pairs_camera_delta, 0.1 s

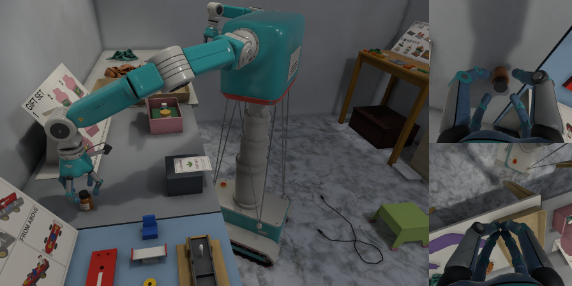R -35 -507 1524, -18 89 41, -77 13 -62, 5, tips 0 -9 123, 9 0 123, 0 9 123, -9 0 124. L -370 135 775, -3 85 53, 99 8 -8, 54, tips 0 34 123, 34 0 123, 0 -33 123, -33 0 123. Base. Camera 1365, 3 -84 -54

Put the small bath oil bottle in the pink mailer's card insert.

R: position x=+0 y=+0 z=+0 rotation rx=+0.0 ry=+0.0 rz=+0.0 grip=-1 thumb thumb_x=+0 thumb_y=+0 thumb_z=+0 index index_x=+0 index_y=+0 index_z=+0 middle middle_x=+0 middle_y=+0 middle_z=+0 ring ring_x=+0 ring_y=+0 ring_z=+0 | L: position x=+0 y=+5 z=+3 rotation rx=-0.1 ry=+0.0 rz=+0.1 grip=-1 thumb thumb_x=+0 thumb_y=+1 thumb_z=+0 index index_x=+1 index_y=+0 index_z=+0 middle middle_x=+0 middle_y=-2 middle_z=+0 ring ring_x=-1 ring_y=+0 ring_z=+0
